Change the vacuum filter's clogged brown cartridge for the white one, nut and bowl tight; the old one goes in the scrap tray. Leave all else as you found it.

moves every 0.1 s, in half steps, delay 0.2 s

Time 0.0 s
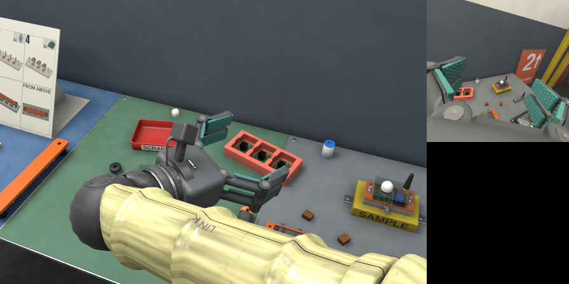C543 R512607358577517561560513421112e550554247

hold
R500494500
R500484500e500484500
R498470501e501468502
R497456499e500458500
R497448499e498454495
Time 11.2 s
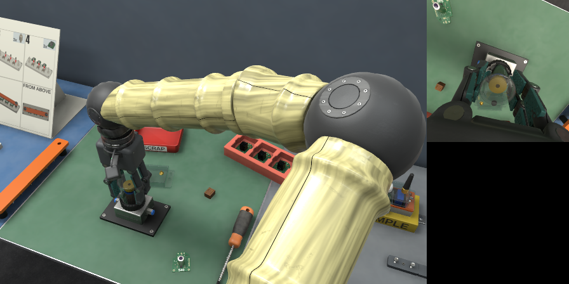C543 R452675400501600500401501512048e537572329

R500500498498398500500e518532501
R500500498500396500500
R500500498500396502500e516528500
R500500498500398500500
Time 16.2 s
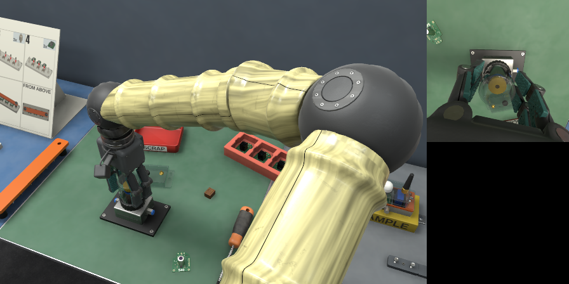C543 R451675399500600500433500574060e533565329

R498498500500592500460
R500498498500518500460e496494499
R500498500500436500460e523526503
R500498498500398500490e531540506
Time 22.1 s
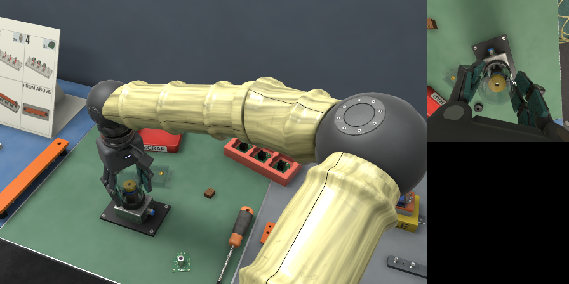C543 R451674399500600500408500461059e540576329

R498500500500606498500e482470499
R500500500500606500500
R500498500500606500500e479466495
R500498498500606500500e477468497
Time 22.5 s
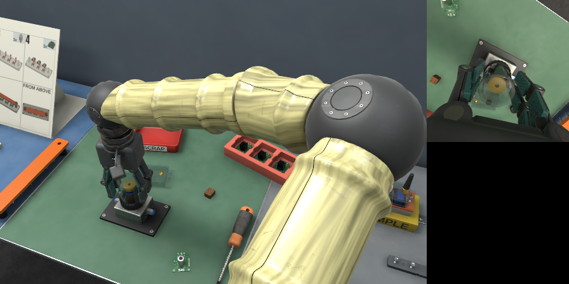C543 R451674400500600500408500538059e535569329

R500500498500606500500
R500500500500606500500e471462496
R498498500500600500460e471468498
R500498500500534500460
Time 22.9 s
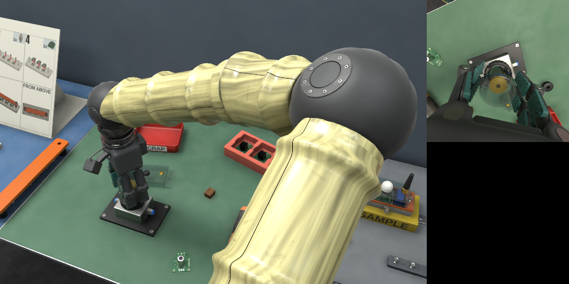C543 R451675399500600500464500593059e530561328

R500500500500450500460e516520502
R500502498500404500490e531540504
R500502498500392500490e531542506
R500500498500390500490
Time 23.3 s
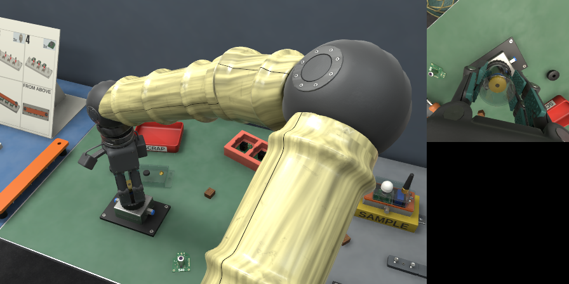C543 R451674399500600500449500586048e531563328

R500500498500392500500e525538504
R500500500500392500500
R500500500500392500500e523538503
R500500500500394500500
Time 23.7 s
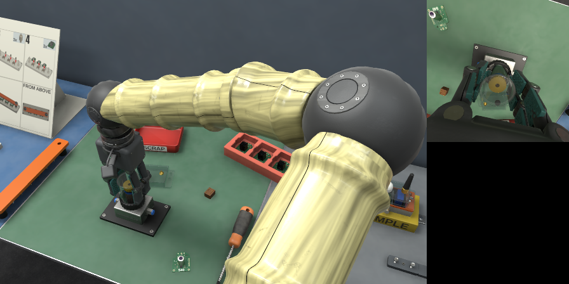C543 R451674399500600500402500522048e536570329

R500500500500396500500e517532504
R498500500500396500500e515532504
R498500500500398500500e513530504
R498500500500398500500
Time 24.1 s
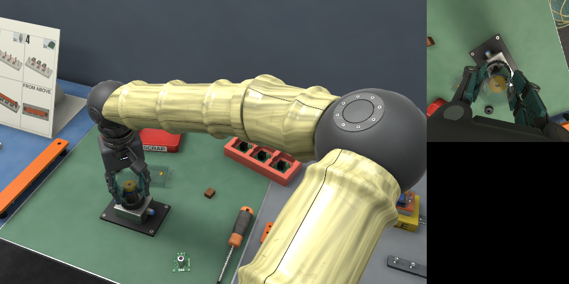C543 R452674399500600500416500446048e540577329

R498500500500398500500e510526503
R498500500500398500500
R498500500500398500500e510526503
R498500500500398500500
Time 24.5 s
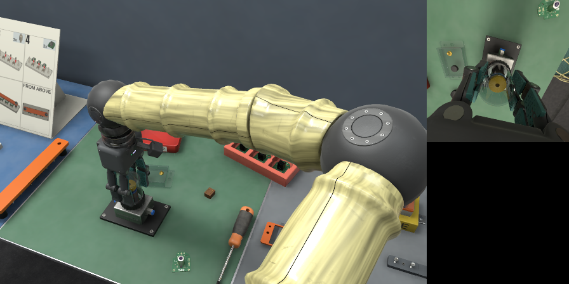C543 R452674399500600500478500402048e543582330

R496500499500398500500e508524503
R496500499500398500500
R496500499500398502500e508522501
R498500498500398502500e510524501
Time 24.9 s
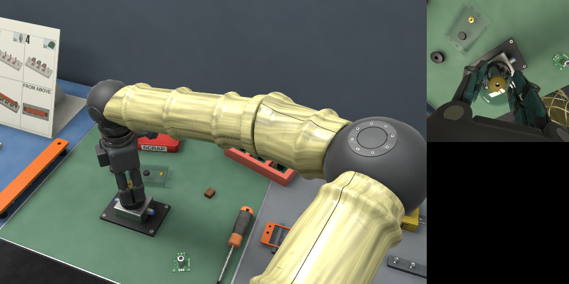C543 R452674400501600500552500415048e544586330

R498500498500398500500e510524501
R496500499498398500500
R496500499498398500500e504516501
R498498498500398500500e506522501
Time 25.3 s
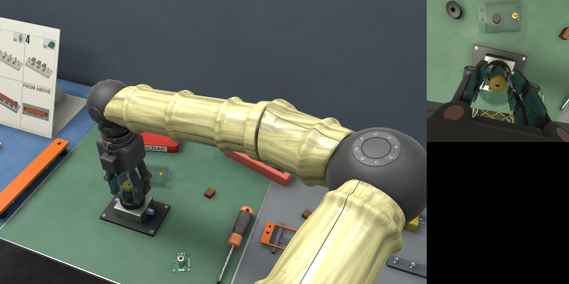C543 R452674400501600500597499475048e546591331

R498498498500402500500
R498498498500434500500
R498500498500474500500
hold
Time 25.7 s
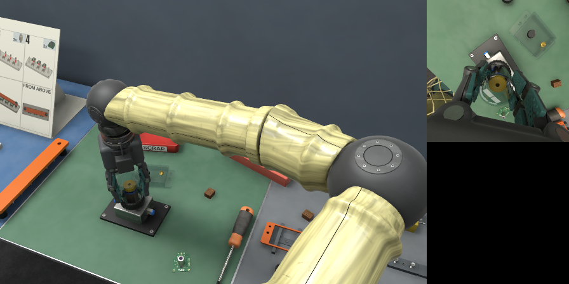C543 R451674400501600500592499540048e547593331

hold
R498500498500542500511e500500500
R498500498500586500500
R497500496500602500500e498488498
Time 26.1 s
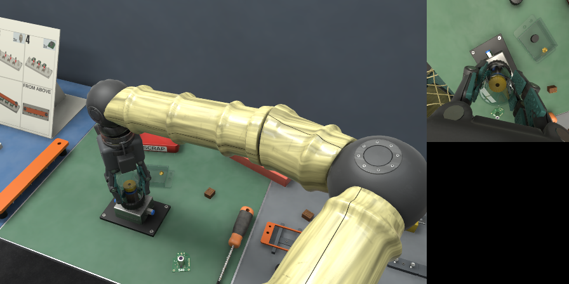C543 R451674400501600500595499531048e547593331

R497500496500604500500
R497500496500604500500e496484499
R498498498500604500500
R498498500500602500500e496484499
